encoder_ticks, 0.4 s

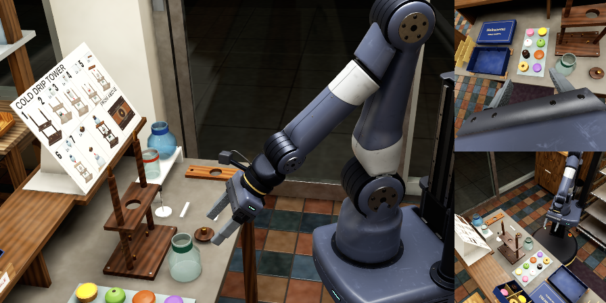R joints 5 0 133 -19 4 21, 403 -46 249, 69 -8 -72, -13 -99 -1, 78. Torso joints 499. Base. Camera 583 888 1031, -19 -82 -53, -96 27 -7
2109,2045,3561,1830,2094,2284,78,499,0,0,2048

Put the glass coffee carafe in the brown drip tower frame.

2198,2107,3612,1862,1908,2195,78,499,0,0,2048
